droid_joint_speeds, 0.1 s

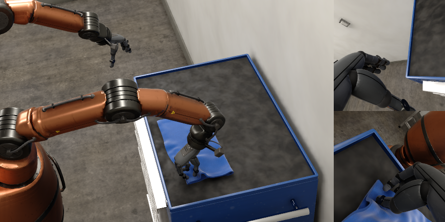R joints 55 51 15 69 -27 78 -168, 340 -528 979, 10 -11 -99, -73 66 -15, 4, tips 13 27 104, 13 52 105, 6 37 63, -8 34 55. L joints -44 58 -22 79 -38 28 60, 585 -101 1135, 0 0 -100, -100 0 0, 81, tips 13 10 103, 18 -89 104, 3 -89 105, -11 -90 102. Torso joints 271. Camera -613 -1213 2238, 60 47 -65, 55 -83 -10

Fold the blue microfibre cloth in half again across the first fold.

[-0.06, 0.20, -0.03, -0.36, 0.02, 0.32, -0.05, 0.91, 0.000, -0.027, -0.001, 0.003, 0.025, -0.001, 0.000, 0.000, 0.000, 0.000, 0.000, 0.000, 0.01, 0.01, 0.01, -0.02, 0.00, 0.01, -0.01, 0.00, 0.000, 0.000, 0.000, 0.000, 0.000, 0.000, 0.000, 0.000, 0.000, 0.000, 0.000, 0.000, 0.000]
